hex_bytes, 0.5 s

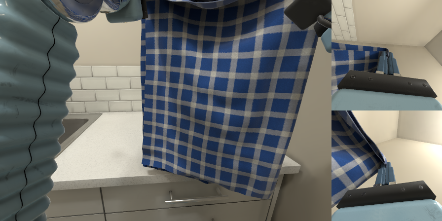R 217 -137 217, 10 -76 64, -12 -65 -75, 3. L -38 -148 329, 25 -34 90, -9 -94 -33, 6. Camera 1201, 0 29 96, 100 0 0

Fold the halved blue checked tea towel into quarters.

80E6C573389B7FD7FAF9D80E6F28338767E67F6F85
